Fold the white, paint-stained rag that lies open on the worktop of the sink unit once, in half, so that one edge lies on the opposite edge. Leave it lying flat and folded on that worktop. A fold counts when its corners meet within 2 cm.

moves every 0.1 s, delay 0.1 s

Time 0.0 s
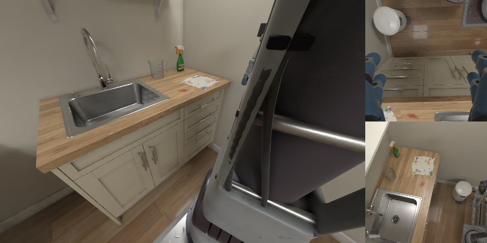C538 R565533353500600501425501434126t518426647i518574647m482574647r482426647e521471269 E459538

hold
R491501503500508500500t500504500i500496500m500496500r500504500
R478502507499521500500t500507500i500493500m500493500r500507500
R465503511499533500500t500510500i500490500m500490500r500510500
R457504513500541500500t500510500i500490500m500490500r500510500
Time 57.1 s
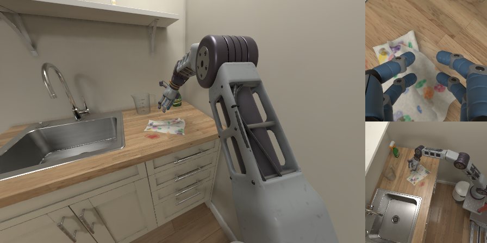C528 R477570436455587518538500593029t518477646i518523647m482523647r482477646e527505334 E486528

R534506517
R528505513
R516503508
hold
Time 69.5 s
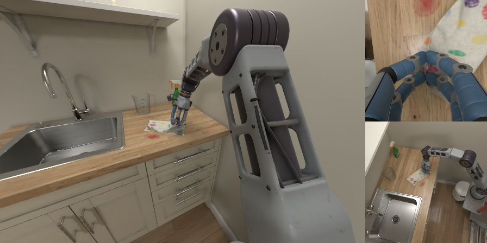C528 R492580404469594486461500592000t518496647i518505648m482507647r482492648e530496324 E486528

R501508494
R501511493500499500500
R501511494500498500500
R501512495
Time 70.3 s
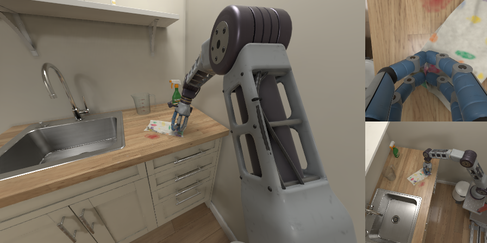C528 R493588400469594485459500591000t518496647i518505648m482506647r482492648e530495323 E486528

hold
R500500500
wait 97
Rt500525484i500461471m500463474r500538474
R500499500501500500500t500510492i500479486m500480487r500521487
Rt500490499i500506497m500505498r500496497
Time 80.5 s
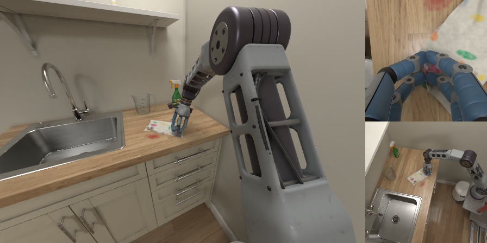C528 R493589400469594486458500591000t518495647i518505648m482507647r482492648e530495323 E486528

R500498500t500483500i500518499m500516500r500486499
R500495500t500484501m500518500r500483500
R500489500i500515501m500516501
R499483502500498500500m500506500r500494500
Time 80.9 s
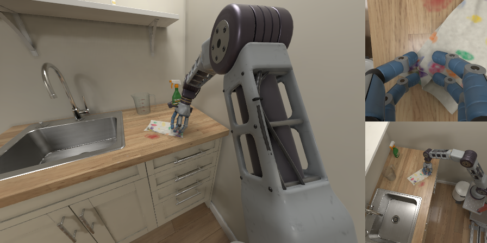C528 R493586400469594486458499591026t518478647i518521647m482522646r482478646e530495322 E486528

R498480504500496500500r500499500
R496483506500494500500r500501500
R495487507500494500500m500499500
R496493505499496500500
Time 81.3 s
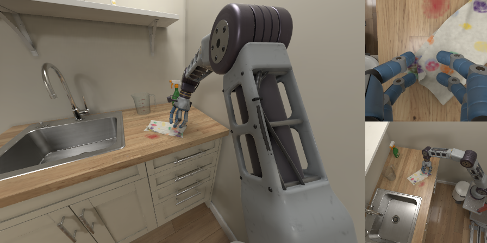C528 R492580402470594485453499588030t518477647i518523647m482524646r482476646e530495323 E486528

hold
hold
hold
R504504494501499500500t500498500i500502500m500502500r500499500
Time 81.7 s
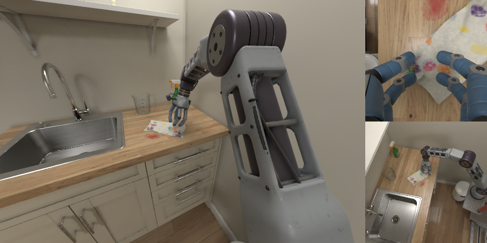C528 R491579403470594483451500587030t518477647i518523647m482523646r482477646e529496324 E486528

R508509488501498500500t500495500i500505500m500505500r500495500
R509516488500498500500t500493500i500507500m500507500r500493500
R506522492499497500500
R503521496
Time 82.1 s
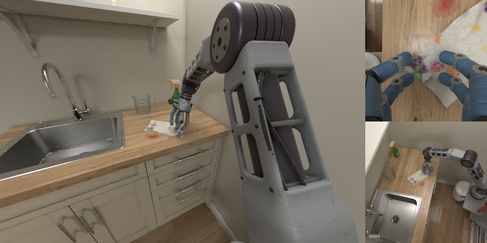C528 R494585399471594482448500585042t518471647i518529647m482529646r482471646e530495322 E486528

R501515498i500501500r500499500
R501508499
R500503500
hold
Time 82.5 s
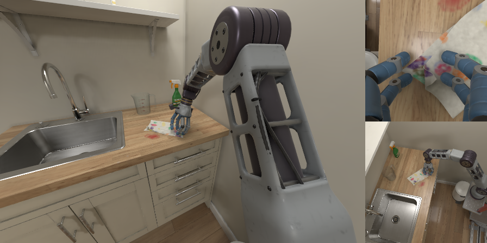C528 R494589398471594482447500585044t518470647i518530647m482530646r482470646e530496323 E486528

hold
Rt500502500i500498500m500499500r500502500
Rt500505500i500495500m500495500r500505500
Rt500505500
Rt500505500i500495500r500505500
Rt500505500i500495500m500495500r500505500
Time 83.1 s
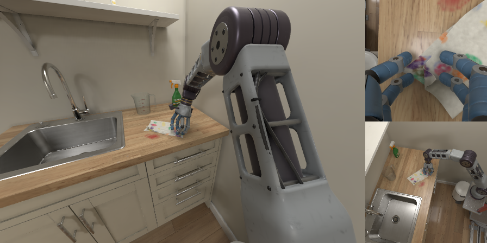C528 R494589398471594482447500585036t518474647i518526647m482527646r482474646e530496324 E486528

Rt500505500i500495500r500505500
Rt500505500i500495500m500496500r500505500
Rt500505500i500495500m500496500r500505500
Rt500505500i500495500m500496500r500505500
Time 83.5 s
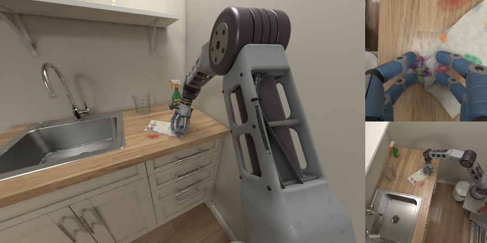C528 R494589398471594482447500585025t518480647i518521647m482522646r482479646e530496323 E486528

Rt500505500i500495500m500496500r500505500
Rt500505500i500495500m500496500r500505500
Rt500505500i500495500m500496500r500505500
Rt500505500i500495500m500496500r500505500
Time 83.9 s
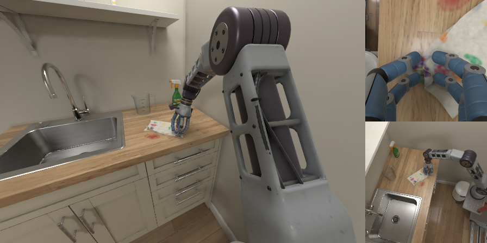C528 R494589398471594482447500585012t518487647i518515647m482517646r482485647e530496323 E486528

Rt500505500i500495500m500496500r500505500
Rt500505500i500495500m500496500r500505500
Rt500505500i500495500m500496500r500505500
Rt500505500i500495500m500495500r500505500
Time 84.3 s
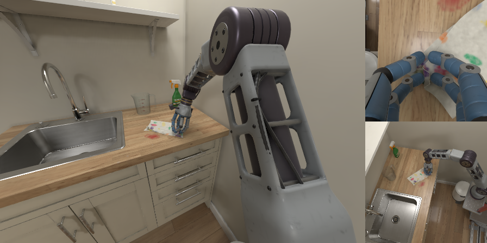C528 R494589398471594482447500585001t518493647i518509647m482513646r482491647e530496324 E486528

Rt500505500i500495500m500495500r500505500
Rt500506499i500494499m500495500r500505500
Rt500505499i500492499m500495500r500506500
R501500500m500494500
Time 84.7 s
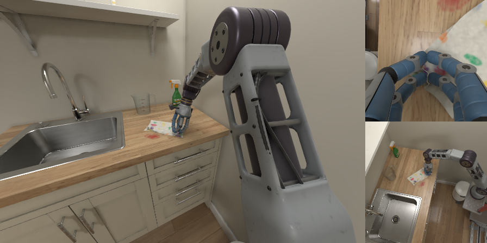C528 R494589398471594482447500585000t518495648i518508648m482510647r482494647e530496323 E486528

Rm500493499
Rm500491498
R500500499t500507497i500489496m500491496r500510496
Rt500516492i500477488m500479489r500523488
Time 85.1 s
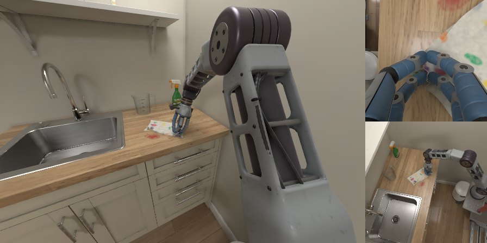C528 R494589398471594482447500585000t518495648i518507649m482509649r482494649e530496323 E486528

Rt500525485i500465477m500466478r500535477
Rt500531479i500457467m500458469r500543467
hold
Rm500459470r500540469
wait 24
R498493501
R497485502
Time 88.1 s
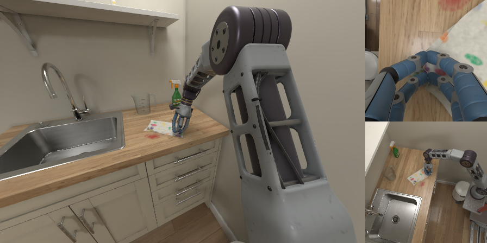C528 R494589398471594482447500585000t518497647i518506648m482508648r482497648e530496323 E486528

R495476503500501500500
R493471504500502500500
R491467505500502500500
R490467506500502500500
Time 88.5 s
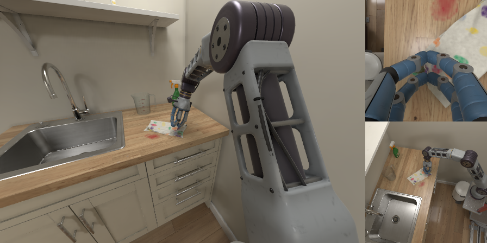C528 R492579399471594483449500586000t518497647i518506648m482508648r482497648e530495322 E486528

R488467507500503500500
R486468508500503501500
R485469509500503501500
R483471510500503500500
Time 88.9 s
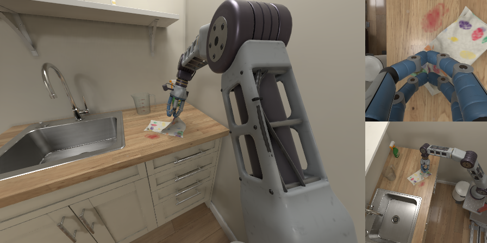C528 R486563403470594484452500588000t518497647i518506648m482508648r482497648e528495322 E486528

R481474510500503500500
R480478511500503500500
R482483510
R484487509500501500500
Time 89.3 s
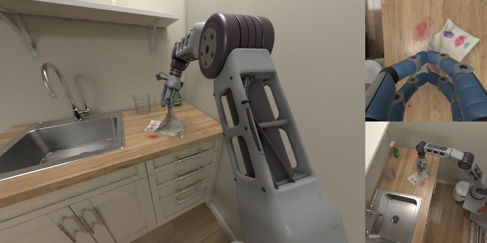C528 R478554407469594485456500590000t518497647i518506648m482508648r482497648e524499326 E486528

R490493505
hold
R500500500
hold
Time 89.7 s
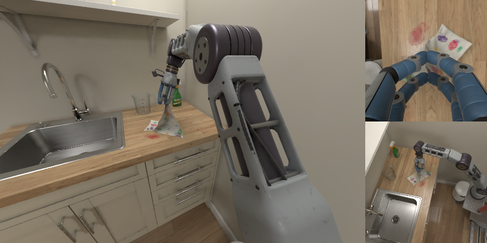C528 R476552408469594485456500590000t518497647i518506648m482508648r482497648e523500328 E486528

hold
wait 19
R501505492500501500500
R502510483
R503513477500501500500
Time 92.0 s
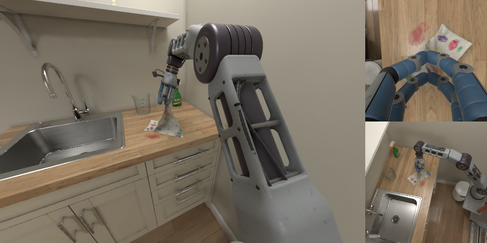C528 R476553407469594485456500590000t518497647i518506648m482508648r482497648e523499326 E486528

R504517477
R506519478500501500500
R508521480500501500500
R510522482500502500500
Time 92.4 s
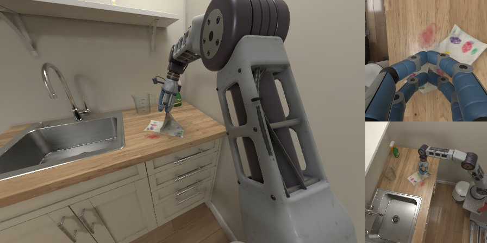C528 R478561397469594486458500591000t518497647i518506648m482508648r482497648e526491316 E486528

R512524485
R514525488500501500500
R514526491
R515525494500501500500
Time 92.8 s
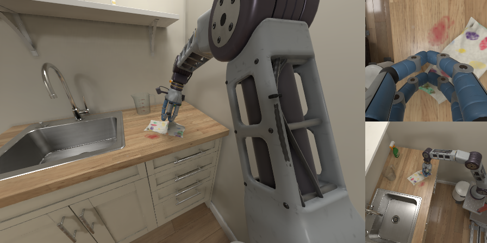C528 R482569392468594486459500591000t518497647i518506648m482508648r482497648e528489312 E486528

R515525496
R514522498
R511517499
R506510500
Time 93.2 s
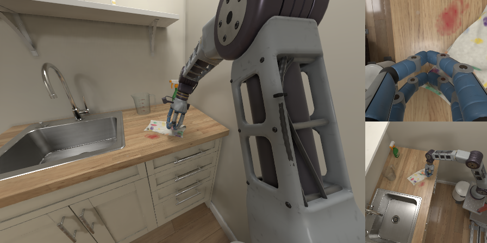C528 R488579390468594486460500592000t518497647i518506648m482508648r482497648e530489312 E486528

hold
hold
hold
R500500500
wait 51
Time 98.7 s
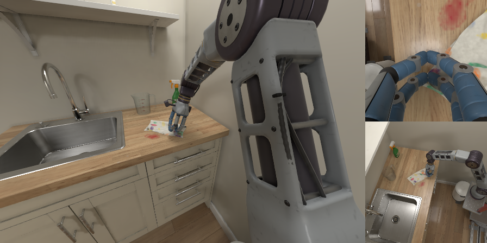C528 R490582390468594487460500592000t518497647i518506648m482508648r482497648e530489313 E486528

hold
hold
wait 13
R503502500
R507505499499500500500
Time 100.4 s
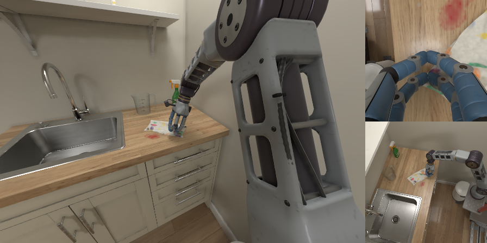C528 R490582390468594487460500592000t518497647i518506648m482508648r482497648e530489313 E486528

R508507499499499500500
R507508500
R506509500500499500500
R506510500
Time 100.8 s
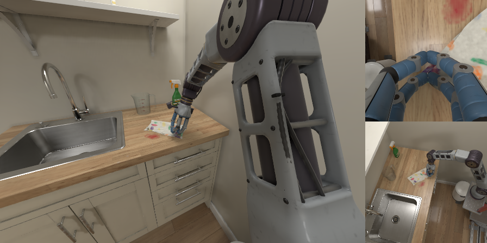C528 R493585390468594485459500591000t518497647i518506648m482508648r482497648e531489314 E486528

R505509500500499500500
R504508501
hold
hold
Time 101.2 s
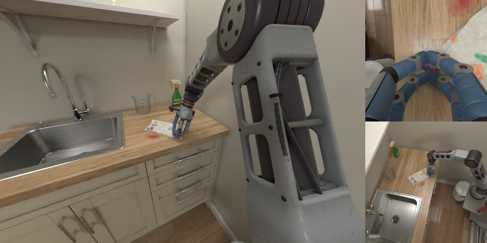C528 R495589390469594485458500591000t518497647i518506648m482508648r482497648e532490316 E486528

hold
R500500500
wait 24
Rt500529481i500458469m500460471
R500500500501500500500t500519487i500468478m500470480r500529479
R500499500t500497497i500495493m500495494r500502494
R500498500t500479500i500517498m500516499r500480499
R500495500t500481500i500522499m500520499r500475500
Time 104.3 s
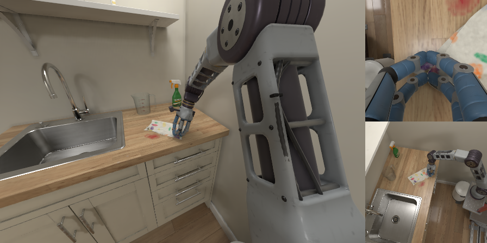C528 R495588390469594486458500591000t518494646i518506646m482509646r482495646e532490315 E486528

R500491500t500481501m500522501r500473501
R500486501500501500500t500491500m500511501r500487501
R500483501499502501500m500503500r500497500
R499483502499503502500
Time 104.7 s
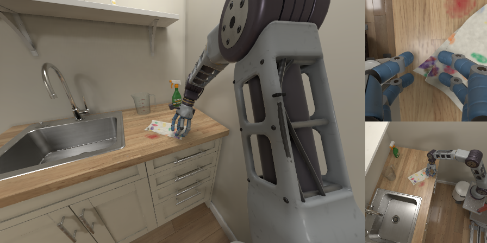C528 R495585390469594486459500591036t518474647i518526646m482529646r482471646e532489314 E486528

R499487503499504502500
R499493503m500499500
hold
R500500500
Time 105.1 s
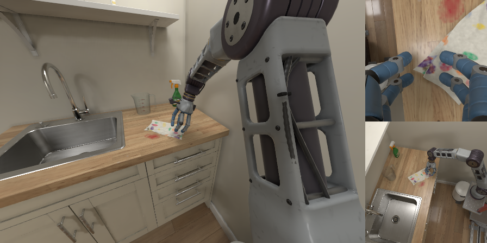C528 R495579391466593487463500593039t518473647i518527646m482528646r482472646e533488313 E486528

hold
R500500501t500502500i500499500m500499500r500501500
R498502506501500501500t500501500
R497503511t500508498i500489498m500490498r500511498
R497505513502499501500t500501500i500499500m500499500r500501500
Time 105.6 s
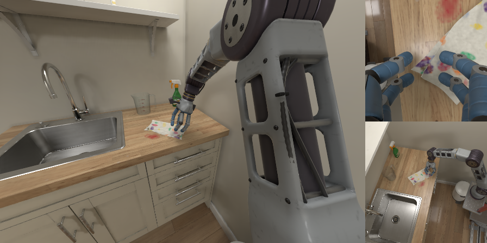C528 R494580393465593487462499593037t518474647i518527646m482527646r482473646e533489313 E486528

R497507513502499501500t500501500i500499500m500499500r500501500
R497511509502499502500t500499501i500502501m500501501r500498501
R498513505502499502500
R500513498
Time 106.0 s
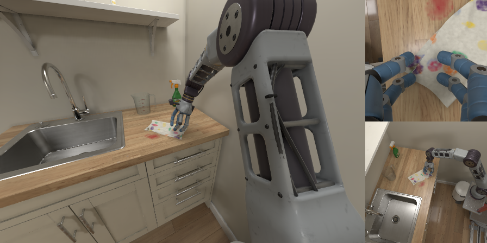C528 R493584397463592489461495592031t518476647i518524646m482524646r482476646e532492318 E486528

R502513494501500500500
R504509489
R505506487
R504505489
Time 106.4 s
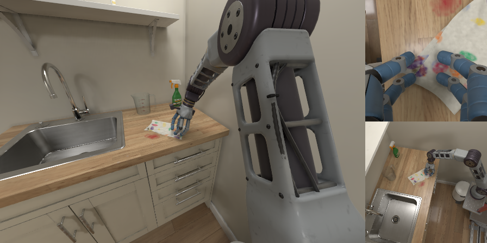C528 R494588394463592490461495592031t518477647i518524647m482523646r482476647e533491317 E486528

R503507493
hold
hold
R500500500
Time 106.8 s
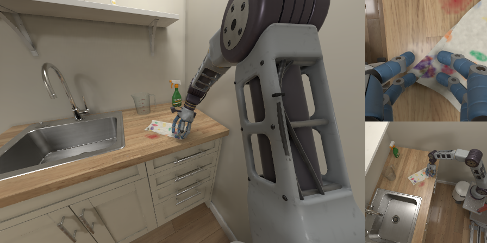C528 R495590392463592490461495592031t518477647i518524647m482523646r482476647e533490315 E486528

hold
R500500499
R502497496498500499500
R505494493496500498500
R508492490495500498500
R510494489495500498500
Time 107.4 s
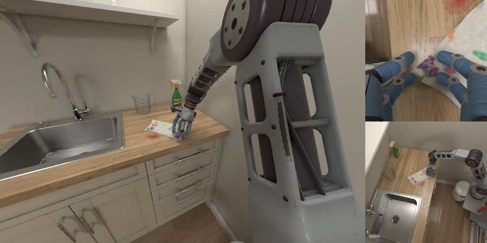C528 R496589390464593487461498592031t518477647i518524647m482523646r482476647e533489315 E486528

R510496489495500498500
R508498491496500498500
R505499494
hold
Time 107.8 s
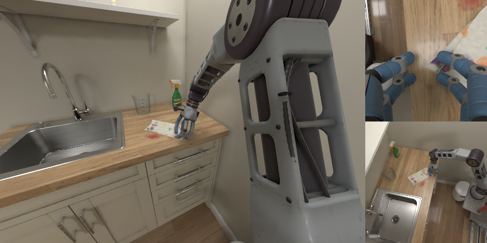C528 R500587386467593482461504592031t518477647i518524647m482523646r482476647e534488313 E486528

hold
hold
R500502499
R501505498
R501507498
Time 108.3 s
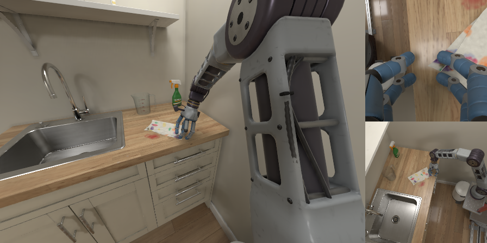C528 R500587385467593481461505592031t518477647i518524647m482523646r482476647e535488313 E486528

R501506498
R500504499
R500503500
R500502500
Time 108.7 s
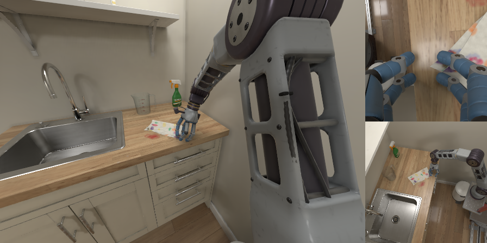C528 R501589384467593481461505592031t518477647i518524647m482523646r482476647e535488313 E486528

hold
hold
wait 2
R501500499
R502500499
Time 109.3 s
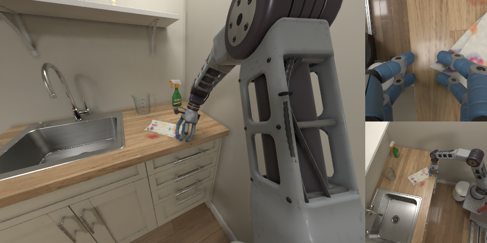C528 R501590384467593481461505592031t518477647i518524647m482523646r482476647e535489313 E486528

R502501499
hold
R500501500
R500501500
R500502500
R500500500m500501500
hold
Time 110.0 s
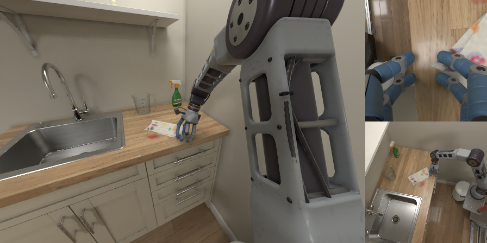C528 R501590384467593481461505592031t518477647i518524647m482523646r482476647e535488313 E486528

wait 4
R498500499
R495500497
R494500496
R495500495
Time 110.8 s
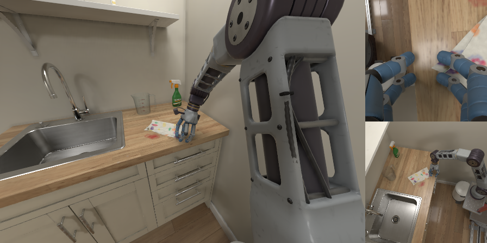C528 R500590383467593481461505592031t518477647i518524647m482524646r482476647e534488313 E486528

R497500495
R498500495
hold
hold
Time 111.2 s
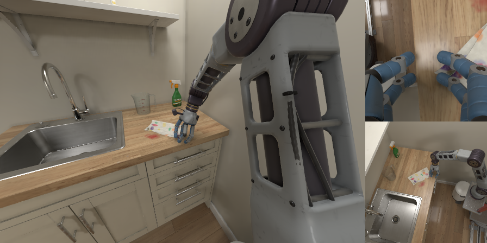C528 R499590381467593481461505592031t518477647i518524647m482524646r482476647e534487311 E486528

hold
R502493502499503502500
R504487504498507503500
R506485507498512505500
